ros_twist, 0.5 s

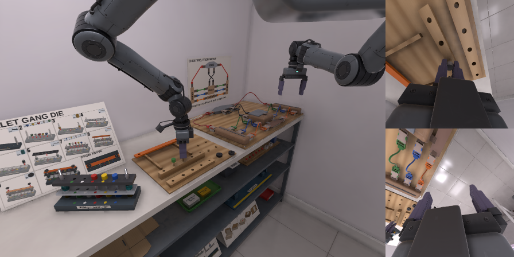R 590 -188 258, 0 0 -100, 0 -100 0, 94. L 272 341 72, 0 0 -100, -98 -19 0, 16. Base. Camera -407 239 490, 91 8 -40, 8 -100 -2

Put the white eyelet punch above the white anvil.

right_twist: {linear: {x: 0.000, y: 0.000, z: 0.000}, angular: {x: 0.00, y: 0.00, z: 0.00}}
right_gripper: {position: 0.094}
left_twist: {linear: {x: 0.000, y: 0.002, z: 0.078}, angular: {x: 0.00, y: 0.00, z: 0.00}}
left_gripper: {position: 0.000}
cmd_vel: {linear: {x: 0.000, y: 0.000}, angular: {z: 0.000}}
